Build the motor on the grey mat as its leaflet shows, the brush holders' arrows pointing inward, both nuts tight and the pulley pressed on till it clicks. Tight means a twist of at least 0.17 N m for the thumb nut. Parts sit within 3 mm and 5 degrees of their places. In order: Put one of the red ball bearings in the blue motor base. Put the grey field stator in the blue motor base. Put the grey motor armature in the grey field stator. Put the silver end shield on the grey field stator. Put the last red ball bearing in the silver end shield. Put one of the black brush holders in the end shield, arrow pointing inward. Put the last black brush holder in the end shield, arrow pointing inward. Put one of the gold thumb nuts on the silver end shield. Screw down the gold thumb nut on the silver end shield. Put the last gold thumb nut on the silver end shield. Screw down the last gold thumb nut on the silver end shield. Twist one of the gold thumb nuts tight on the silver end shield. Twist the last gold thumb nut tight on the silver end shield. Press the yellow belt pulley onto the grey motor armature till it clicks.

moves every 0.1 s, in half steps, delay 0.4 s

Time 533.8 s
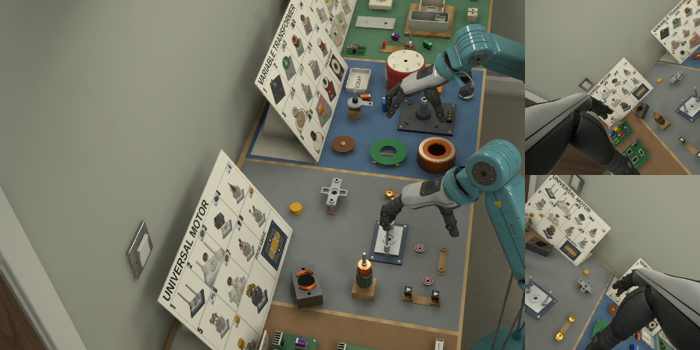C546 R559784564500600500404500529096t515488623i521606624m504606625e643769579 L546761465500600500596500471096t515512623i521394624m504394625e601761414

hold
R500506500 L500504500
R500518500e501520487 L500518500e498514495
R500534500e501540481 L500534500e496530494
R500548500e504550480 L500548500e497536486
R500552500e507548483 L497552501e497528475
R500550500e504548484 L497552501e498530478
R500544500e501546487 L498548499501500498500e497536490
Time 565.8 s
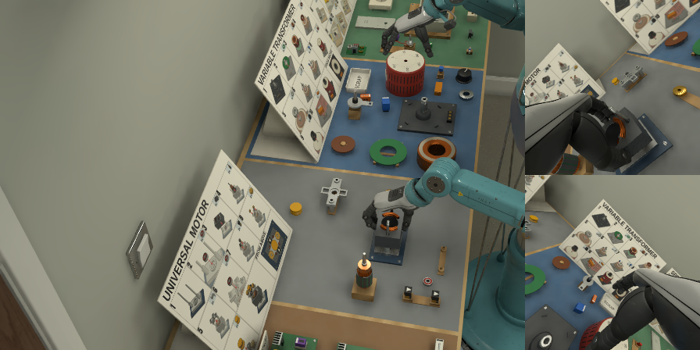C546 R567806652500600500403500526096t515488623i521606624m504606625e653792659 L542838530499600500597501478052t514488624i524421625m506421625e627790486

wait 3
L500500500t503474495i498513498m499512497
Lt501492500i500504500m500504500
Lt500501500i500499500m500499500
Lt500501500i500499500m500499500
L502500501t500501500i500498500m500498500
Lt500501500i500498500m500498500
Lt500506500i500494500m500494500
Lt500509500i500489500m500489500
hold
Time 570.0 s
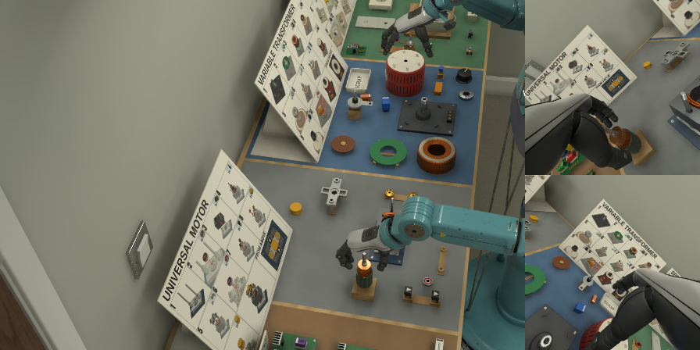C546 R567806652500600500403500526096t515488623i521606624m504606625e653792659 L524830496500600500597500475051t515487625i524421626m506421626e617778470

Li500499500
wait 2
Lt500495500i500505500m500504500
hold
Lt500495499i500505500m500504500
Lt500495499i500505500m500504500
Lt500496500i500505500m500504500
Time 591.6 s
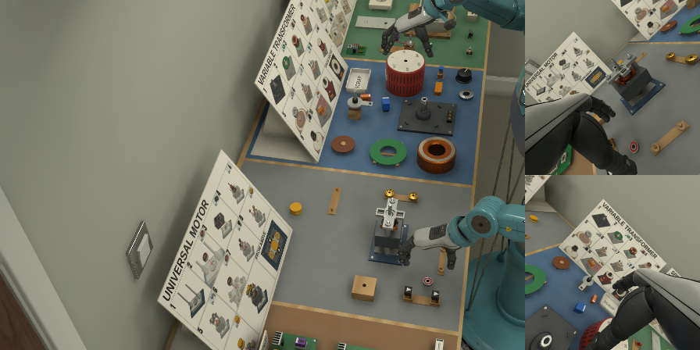C546 R567806652500600500403500526096t515488623i521606624m504606625e653793659 L561839500500600500597500475081t515501625i524405626m506405626e643767458

hold
hold
Li500499500m500501500
Lt500503500i498496500m499513497
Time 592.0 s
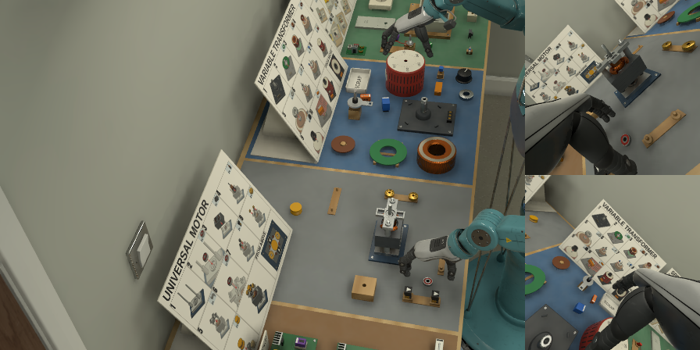C546 R567806652500600500403500526096t515488623i521606624m504606625e653793659 L561846499500600500597500475081t515501625i524405626m506405626e643770461

Lt500507499i495493499m498537483
Lt500509499i493491499m500547460
Lt500508498i493493498m501533456
Li496496499m502513472
Lm500503490
Lt500501500m500501494
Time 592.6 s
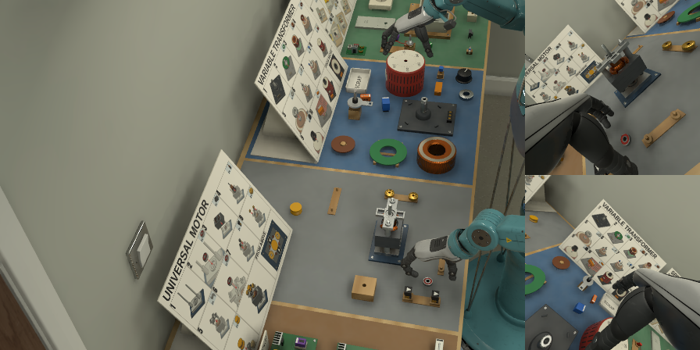C546 R567806652500600500403500526096t515488623i521606624m504606625e653793659 L561846499500600500597500475074t515506624i520400625m504433615e643770461

hold
hold
Lt500490501i500504501
L500506500t500485502i500509502
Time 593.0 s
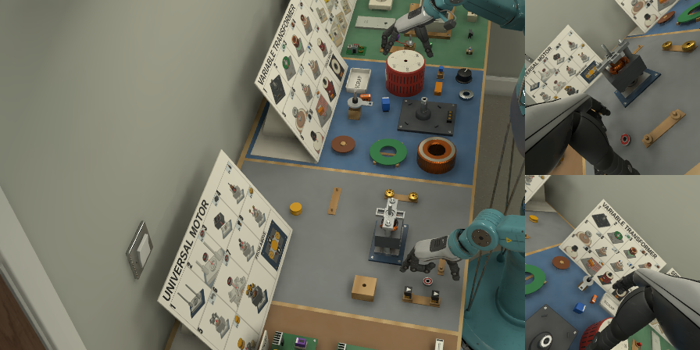C546 R567806652500600500403500526096t515488623i521606624m504606625e653793659 L561846499500600500597500475072t515512623i515394624m506456578e643770461

L500510500t500485499i500511501
L498512499t500488494i500513497
L498510499t500489486i500512492
L500510500t501489484i500512485
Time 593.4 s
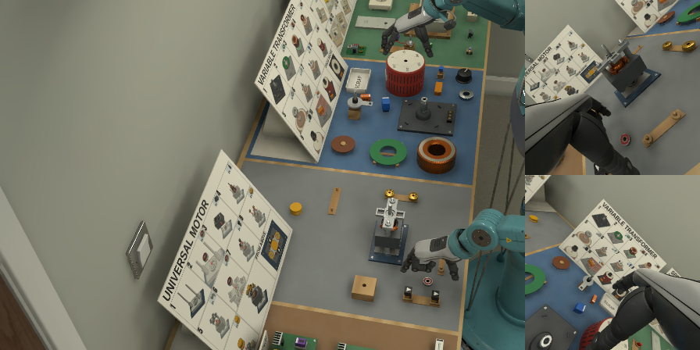C546 R567806652500600500403500526096t515488623i521606624m504606625e653793659 L561846499500600500597500475065t515507624i515397625m506457574e643770461

L500512500t501491488i501511485
L500512500t501493495i501510491
L497512501t500497498i501508497
L498512499t500495499i500504499
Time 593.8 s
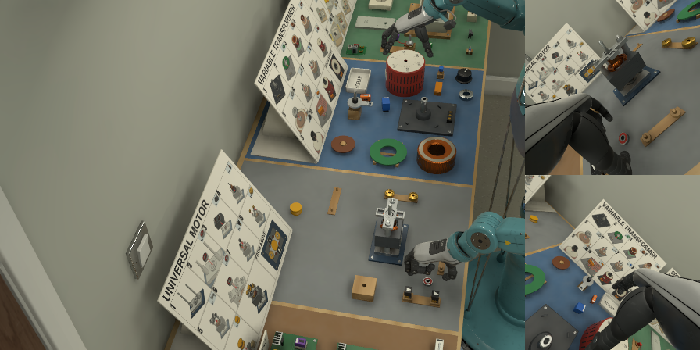C546 R567806652500600500403500526096t515488623i521606624m504606625e653793659 L561848499500600500597500475038t515489615i515415620m506457574e643771462

L500510500i500503500
L500510500
L500512500t500502500i500501500
L500512500t500499500i500504499m500500499
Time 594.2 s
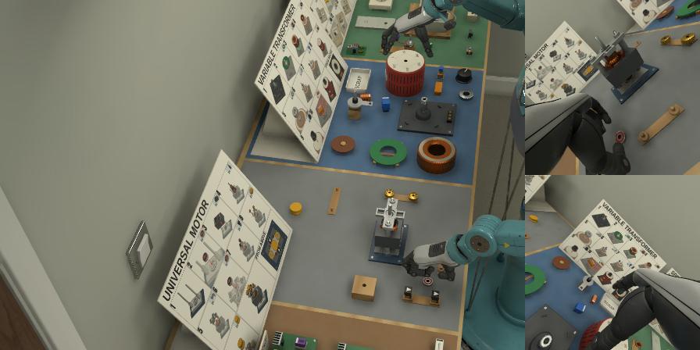C546 R567806652500600500403500526096t515488623i521606624m504606625e653793659 L561851499500600500597500475025t516481607i516427608m506457574e643772463

L500512500t501500500i500500499m500500501
L500512500t500499500i500502500m501500500
L500512500t501499500i500498500m500500501
L500510500t500499500
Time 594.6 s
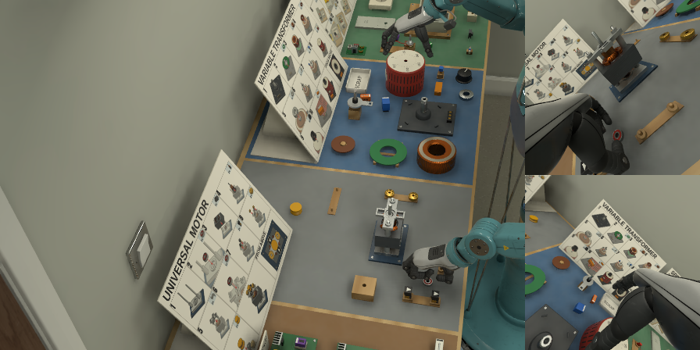C546 R567806652500600500403500526096t515488623i521606624m504606625e653793659 L561854499500600500597500475021t516479606i517429608m506457574e642773464

L500510500
L500512500
L500510500
L500500500i500500501
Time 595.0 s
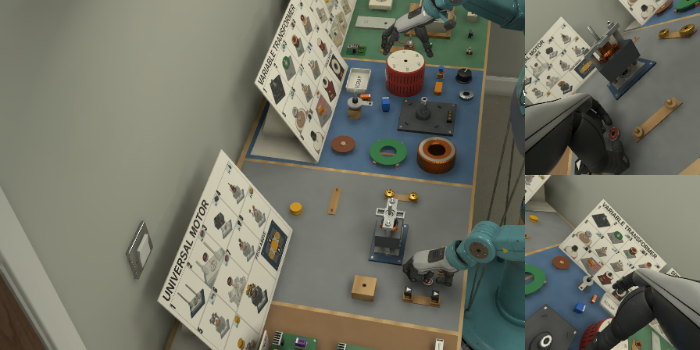C546 R567806652500600500403500526096t515488623i521606624m504606625e653793659 L561856499500600500597500475019t517477606i517430607m506457574e642774465

Lt500500501
hold
Li499499501
hold
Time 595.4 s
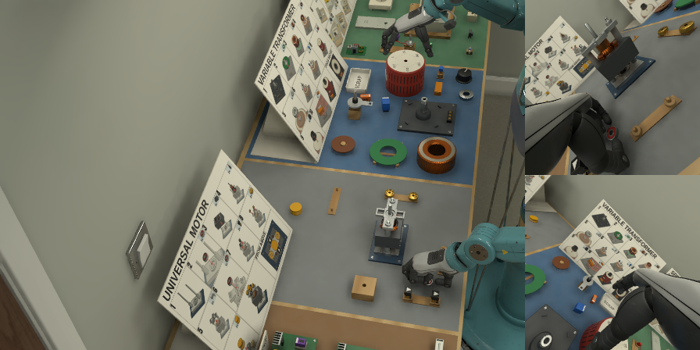C546 R567806652500600500403500526096t515488623i521606624m504606625e653793659 L560857499500600500597500475018t517477606i517430607m506457575e642775466

hold
L503498499
L503494499
L500494500
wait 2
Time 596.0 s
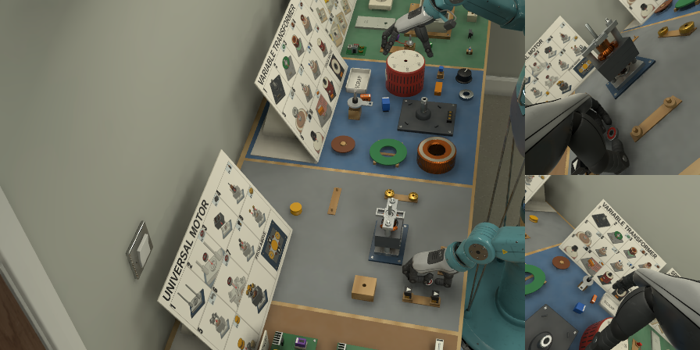C546 R567806652500600500403500526096t515488623i521606624m504606625e653793659 L561857499500600500597500475018t517477607i517430607m506457575e642775465

Lt500497500i500503500
Lt501495500i501505500
Li501505500
Li501505500
Li500505500
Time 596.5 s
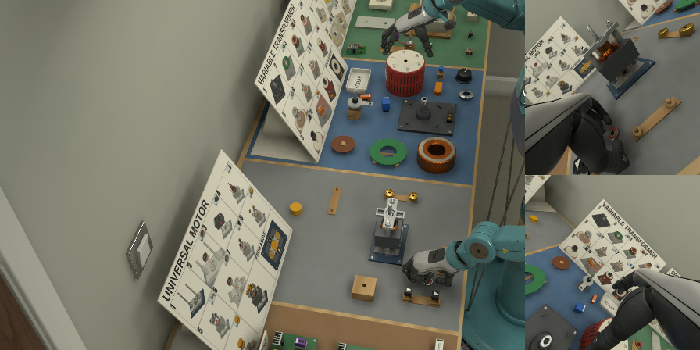C546 R567806652500600500403500526096t515488623i521606624m504606625e653793659 L561856499500600500597500475019t517477607i517429608m506457575e642775465

Lt500499500i500505500
Lt500498500i501505500
Lt500497500i501506500
Lt500500499i500501499
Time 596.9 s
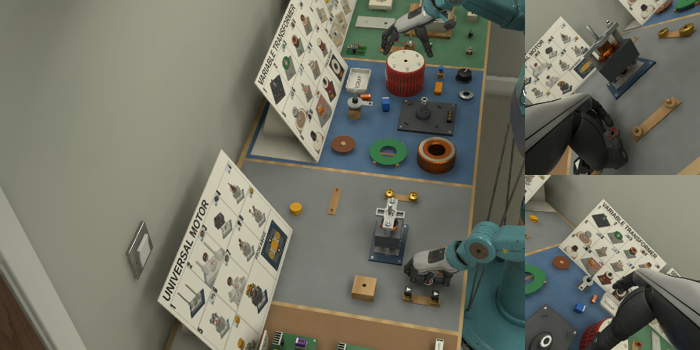C546 R567806652500600500403500526096t515488623i521606624m504606625e653793659 L561856499500600500597500475011t518472607i518435608m506457575e642775465

Lt500497498i500503497m500500498
L501500498i500503497m500500497
L500492500t500496498i501505498m500500497
L500484500m500500497
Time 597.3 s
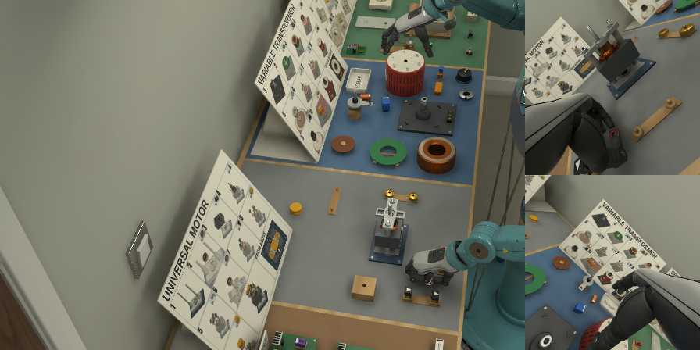C546 R567806652500600500403500526096t515488623i521606624m504606625e653793659 L561856499500600500597500475008t518471607i518439609m506457575e642775465

L500478500m500500497
L499474502m500500497
L495458507
L492440514m500500497
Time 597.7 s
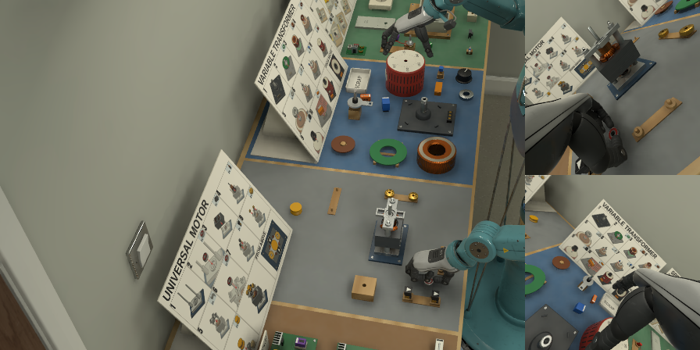C546 R567806652500600500403500526096t515488623i521606624m504606625e653793659 L561855499500600500597500475008t518470607i518438608m506457572e642774465

L484424524
L476418538
L469418550m500499498
L466422557
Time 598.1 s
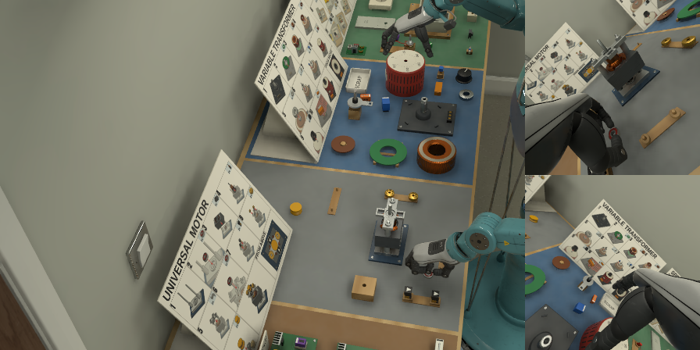C546 R567806652500600500403500526096t515488623i521606624m504606625e653793659 L560848500500600500597500475008t518470607i518438609m506457568e643772463

L462430562
L458438567
L456450571
L459462570
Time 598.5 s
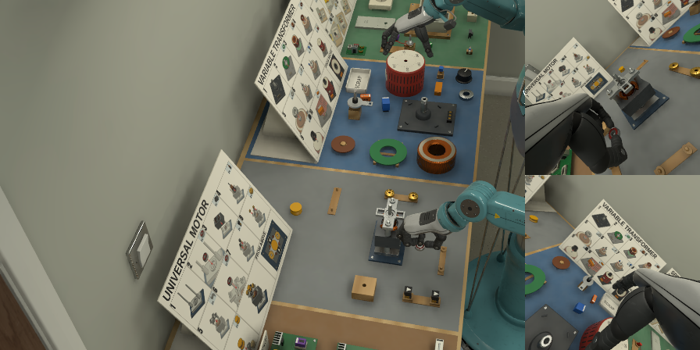C546 R567806652500600500403500526096t515488623i521606624m504606625e653793659 L555831509500600500597500475008t518470607i518438609m506456565e639771461

L467484554
L477504536
L489510517
hold
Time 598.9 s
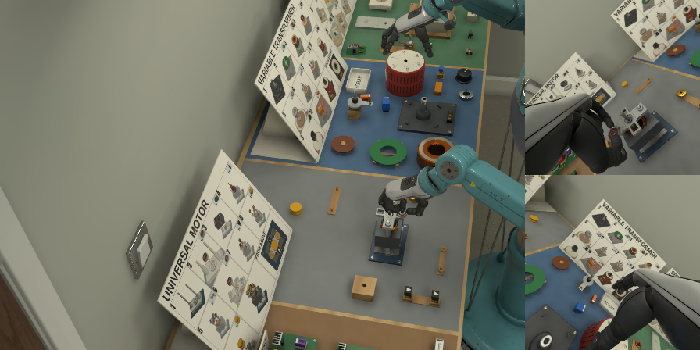C546 R567806652500600500403500526096t515488623i521606624m504606625e653793659 L546818523500600500597500475008t518470607i518438609m506455565e626777467

hold
hold
hold
L500502500
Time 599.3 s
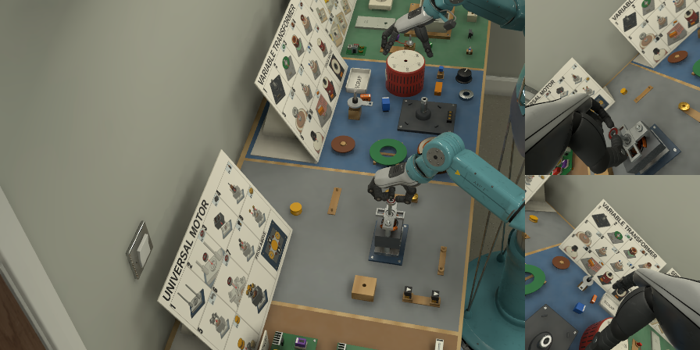C546 R567806652500600500403500526096t515488623i521606624m504606625e653793659 L542818530500600500597500475008t518470607i518438609m506455565e618781474

L500506500
L500510500
L500510500
L500510500
L500510500
L500510500500498500500
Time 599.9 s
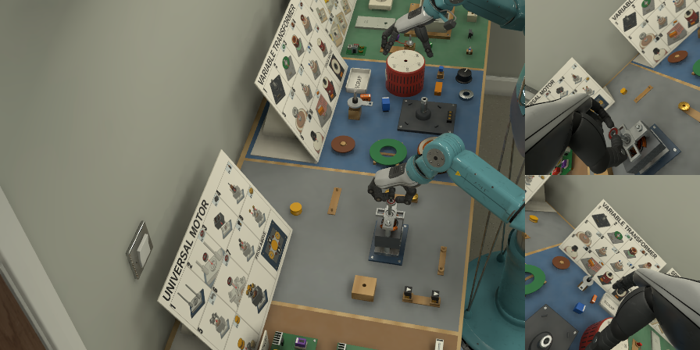C546 R567806652500600500403500526096t515488623i521606624m504606625e653793659 L542819529500600500597500475008t518470607i518438609m506455565e619782474

L500510500
L499510502
L500510500
L500510500
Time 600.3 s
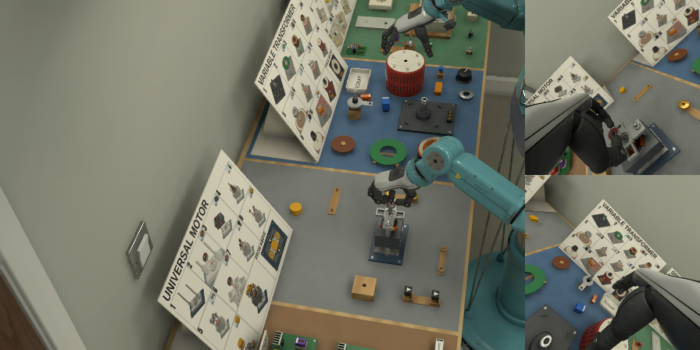C546 R567806652500600500403500526096t515488623i521606624m504606625e653793659 L542821529500600500597500475008t518470607i518438609m506455565e619782474

L500512500
L500512500
L500510500
L500510500
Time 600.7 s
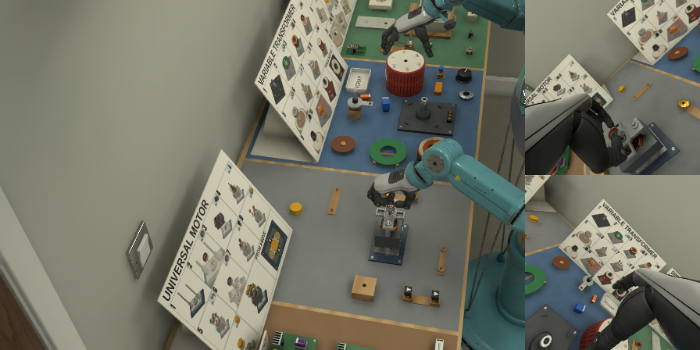C546 R567806652500600500403500526096t515488623i521606624m504606625e653793659 L542823529500600500597500476008t518470607i518438609m506455565e620783475

L500510500
L500510500
L500512500
L500512500
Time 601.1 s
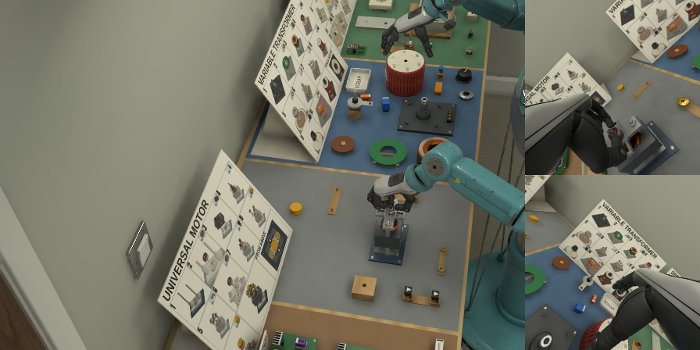C546 R567806652500600500403500526096t515488623i521606624m504606625e653793659 L542825529500600500597500476008t518470607i518438609m506455565e620783476

L500510500
L503508499
L503508499
L500500500
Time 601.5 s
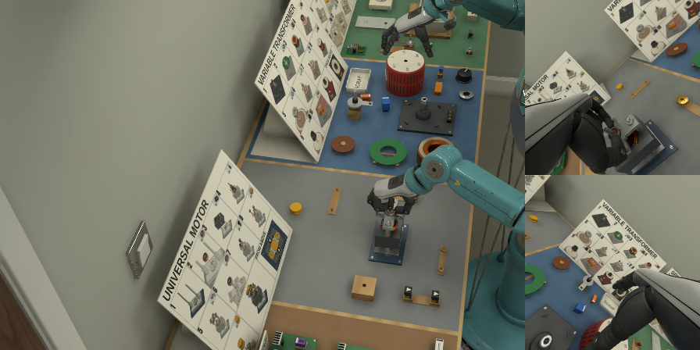C546 R567806652500600500403500526096t515488623i521606624m504606625e653793659 L542828530500600500597500476008t518470607i518438609m506455565e621783476

hold
hold
hold
hold
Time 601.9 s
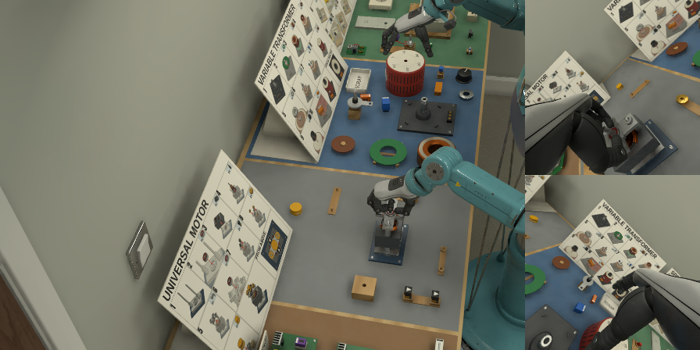C546 R567806652500600500403500526096t515488623i521606624m504606625e653793659 L542829530499600500597501476008t518470607i518438608m506455565e621784476

hold
Lt499499499i500504498
Lt500499500i500501500
Lt500501500i500499500
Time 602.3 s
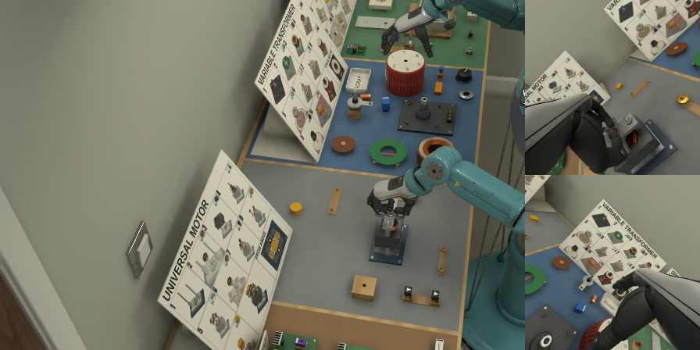C546 R567806652500600500403500526096t515488623i521606624m504606625e653793659 L542828530500600500597500476008t518470607i518438608m506455565e621784476

Lt500502500i500498500
Lt500503500i500497500
Lt500503500i500496500
Lt499506500i499492500m500501503
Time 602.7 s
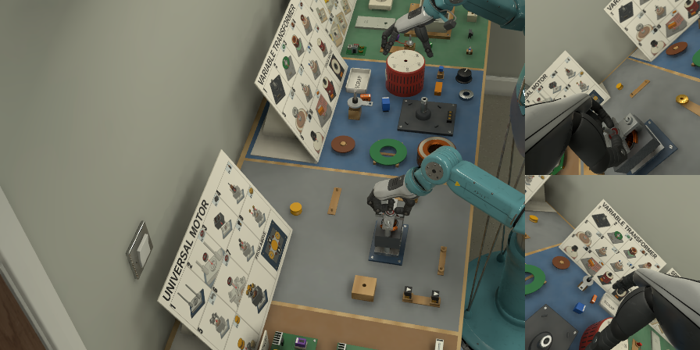C546 R567806652500600500403500526096t515488623i521606624m504606625e653793659 L542828530500600500597500476008t518470607i518438608m506455565e621784476

Li499492499m500501505
Lt499502499i499496499m500500504
Lm500500503
L503492499i500501500m500500504
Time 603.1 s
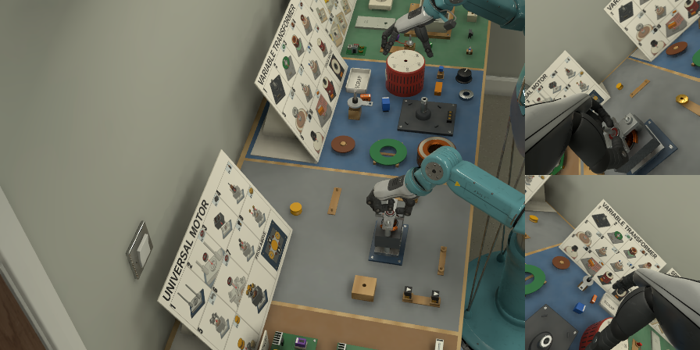C546 R567806652500600500403500526096t515488623i521606624m504606625e653793659 L542828530500600500597500476012t518473607i518435608m506455565e621784476

L503470499m500500505
L505458487500488500500m500500505
L515464463500464500500m500500502
L527480444499444497500
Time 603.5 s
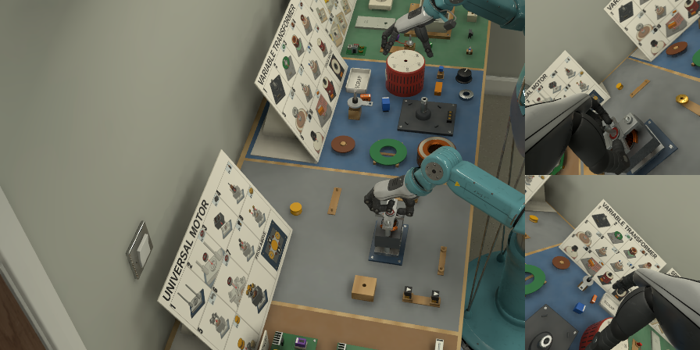C546 R567806652500600500403500526096t515488623i521606624m504606625e653793659 L542828529500600500597500476019t517477606i517429607m506456569e621784476

L531492435498434499500
L532502431500430500500
L533508429500430500500
L533514429498430499500
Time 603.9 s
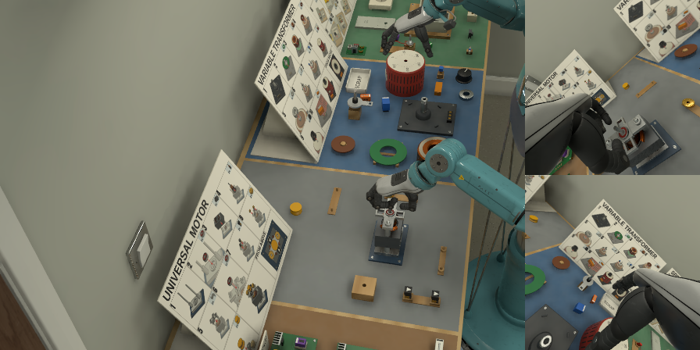C546 R567806652500600500403500526096t515488623i521606624m504606625e653793659 L543822526500600500599500487019t517477606i517430607m506457575e623783475

L532518431498430499500e533516535
L532524431498430499500e527514535
L532528431498430499500e524516538
L532536433498432499500e518516540
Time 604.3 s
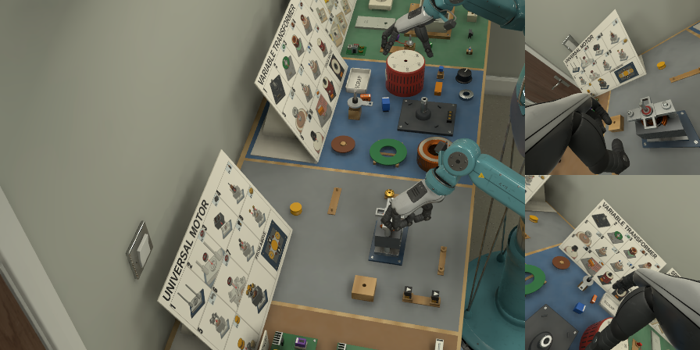C546 R567806652500600500403500526096t515488623i521606624m504606625e653793659 L550821512500600501594499535018t517477606i517430607m506456575e634787481

L531546435498436499500e513514538
L527550444498444499500
L517548464498462499500
L509538482498482499500
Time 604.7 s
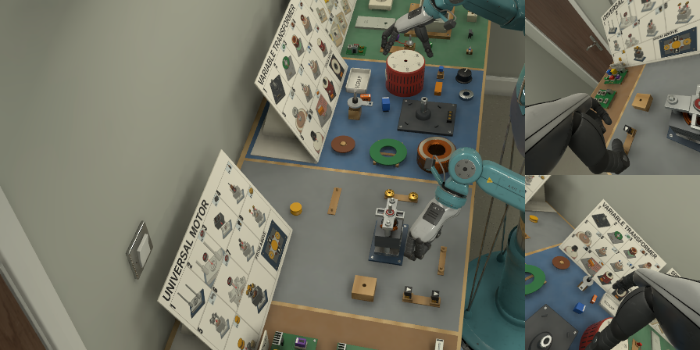C546 R567806652500600500403500526096t515488623i521606624m504606625e653792659 L557826497500600501564499576018t517477606i517430607m506456575e640790488

L504520495500494500500
L501506498
hold
hold
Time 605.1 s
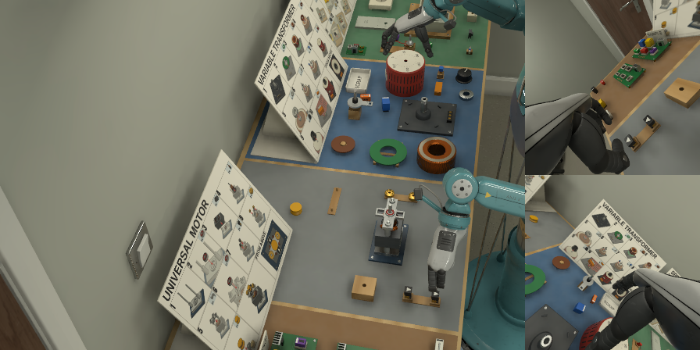C546 R567806652500600500403500526096t515488623i521606624m504606625e653793659 L562835486500600501530499595018t517477606i517430607m506456575e642793495

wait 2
Lt500501503i499498504
Lt501508512i498489513
Lt500521518i498475517
Lt500530513i500473511
